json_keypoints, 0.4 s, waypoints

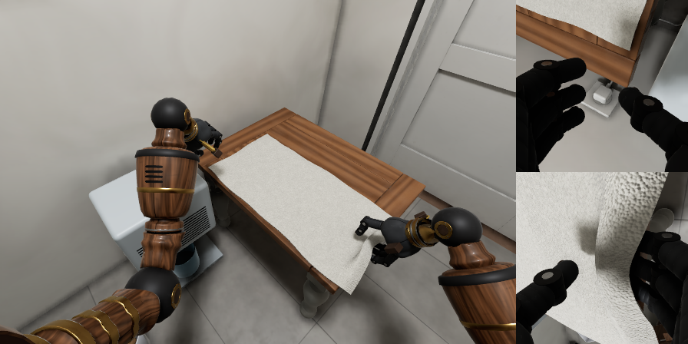R 495 -271 482, 35 35 -87, -61 -62 -50, 39, tips 0 -28 144, 23 28 147, 0 28 146, -23 28 146. L 708 189 610, 57 -7 -82, -62 62 -48, 26, tips 0 23 145, 23 -21 146, 0 -21 146, -23 -21 146. Head 3 46. Camera 131 4 1104, 70 3 -72, 5 -100 0
{"right": {"points": [452.5, -312.9, 586.1, 512.8, -252.4, 496.8, 476.7, -288.7, 467.3], "thumb": [0.0, -28.5, 144.4], "index": [23.0, 28.3, 146.5], "middle": [0.0, 28.2, 146.2], "ring": [-23.0, 28.1, 146.2]}, "left": {"points": [639.8, 197.4, 708.6, 693.6, 203.2, 599.1, 722.2, 174.6, 621.3], "thumb": [0.0, 22.8, 145.0], "index": [23.0, -21.3, 146.2], "middle": [0.0, -21.0, 146.4], "ring": [-23.0, -21.2, 146.2]}, "head": [0.050, 0.798]}

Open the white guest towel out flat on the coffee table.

{"right": {"points": [452.6, -312.9, 585.7, 511.4, -254.0, 495.1, 478.5, -287.1, 468.2], "thumb": [0.0, -24.3, 144.4], "index": [23.0, 24.8, 146.4], "middle": [0.0, 25.1, 145.8], "ring": [-23.0, 25.0, 145.8]}, "left": {"points": [639.7, 197.5, 708.6, 693.5, 203.4, 598.9, 722.3, 174.6, 621.4], "thumb": [0.0, 23.5, 144.9], "index": [23.0, -21.2, 146.2], "middle": [0.0, -21.6, 146.6], "ring": [-23.0, -21.1, 146.3]}}
